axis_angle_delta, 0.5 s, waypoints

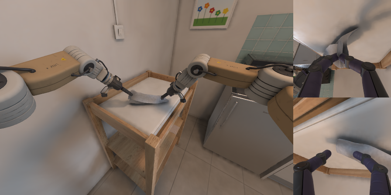R 630 -247 955, 61 7 -79, -27 95 -12, 46, tips 0 -32 146, 0 31 147. L 621 -4 1009, 31 -58 -75, 86 51 -5, 0, tips 0 1 143, 0 -11 149. Head -10 33. Camera 119 -17 1305, 82 -15 -55, -17 -98 0

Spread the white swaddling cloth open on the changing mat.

right position: -1.5 2.9 0.6; rotation: 0.40 0.11 -0.91 16.6; gripper: 4.6; thumb: 0.0 0.0 0.0; index: 0.0 0.0 0.0
left position: 0.0 0.0 0.0; gripper: 0.0; thumb: 0.0 -2.3 -1.5; index: 0.0 4.5 -3.4
